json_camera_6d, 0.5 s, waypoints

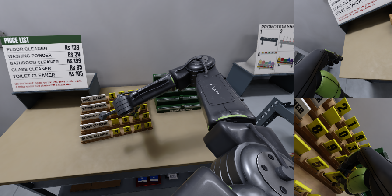R -63 85 645, 32 62 71, -25 -67 70, 1, tips 15 38 124, 24 53 125, 7 54 125, -10 40 62, -21 39 56. L -474 114 227, 0 77 64, 59 52 -62, 96, tips 15 12 123, 21 -106 124, 4 -106 125, -13 -107 122, -28 -104 102. Base. Head -36 40. Camera 569, 0 -76 -64
{"right": {"position": [-0.063, 0.085, 0.645], "rotation": [-0.915, 0.400, 0.055, -0.251, -0.671, 0.697], "gripper": 0.001, "thumb": [0.015, 0.038, 0.124], "index": [0.024, 0.053, 0.125], "middle": [0.007, 0.054, 0.125], "ring": [-0.010, 0.040, 0.062], "little": [-0.021, 0.039, 0.056]}, "left": {"position": [-0.474, 0.114, 0.227], "rotation": [0.811, -0.377, 0.448, 0.585, 0.521, -0.621], "gripper": 0.096, "thumb": [0.015, 0.012, 0.123], "index": [0.021, -0.106, 0.124], "middle": [0.004, -0.106, 0.125], "ring": [-0.013, -0.107, 0.122], "little": [-0.028, -0.104, 0.102]}, "base": [0.000, 0.000, 0.000], "head": [-0.625, 0.698]}

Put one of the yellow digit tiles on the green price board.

{"right": {"position": [0.021, 0.014, 0.632], "rotation": [-0.920, 0.385, 0.070, -0.226, -0.669, 0.708], "gripper": 0.000, "thumb": [0.016, 0.046, 0.121], "index": [0.022, 0.048, 0.123], "middle": [0.006, 0.050, 0.123], "ring": [-0.010, 0.040, 0.058], "little": [-0.021, 0.040, 0.052]}, "left": {"position": [-0.474, 0.114, 0.226], "rotation": [0.811, -0.377, 0.448, 0.585, 0.522, -0.620], "gripper": 0.096, "thumb": [0.015, 0.012, 0.123], "index": [0.021, -0.106, 0.124], "middle": [0.004, -0.106, 0.125], "ring": [-0.013, -0.107, 0.122], "little": [-0.028, -0.104, 0.102]}, "base": [0.000, 0.000, 0.000], "head": [-0.625, 0.698]}
